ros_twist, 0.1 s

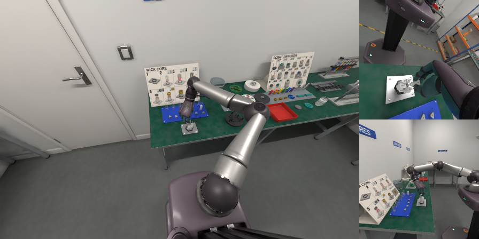R 494 15 890, 4 -2 -100, -85 53 -4, 8, tips 15 35 125, 24 57 125, 6 58 125, -10 41 61, -22 40 56. Base. Head -9 52. Camera 17 141 1518, 61 -9 -79, -15 -99 0

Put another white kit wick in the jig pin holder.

twist: {linear: {x: 0.000, y: 0.000, z: 0.000}, angular: {x: 0.00, y: 0.00, z: 0.00}}
gripper: {position: 0.024}
thumb: {thumb_x: 0.000, thumb_y: -0.025, thumb_z: 0.000}
index: {index_x: -0.001, index_y: 0.029, index_z: -0.001}
middle: {middle_x: 0.000, middle_y: 0.026, middle_z: 0.000}
ring: {ring_x: 0.000, ring_y: -0.001, ring_z: 0.018}
little: {little_x: -0.003, little_y: -0.001, little_z: 0.014}
cmd_vel: {linear: {x: 0.000, y: 0.000}, angular: {z: 0.00}}
head: {pan: 0.00, tilt: 0.00}
